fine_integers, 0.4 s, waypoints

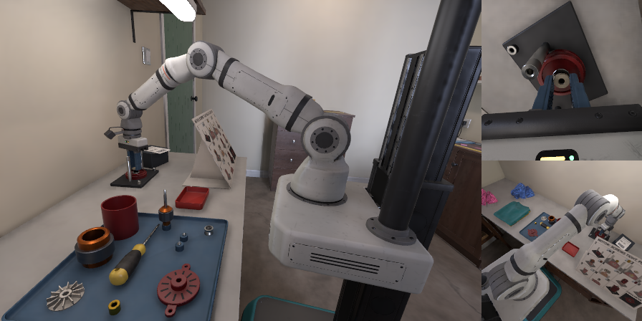R 742 -125 835, 0 0 -100, 98 -22 0, 23. Base. Camera 156 613 1164, 19 -93 -31, -97 -22 6
74197,-12477,83493,24480,19614,-13,2303,0,0,0

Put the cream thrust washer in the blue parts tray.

73843,-12052,92909,24470,19605,14,1983,0,3,0
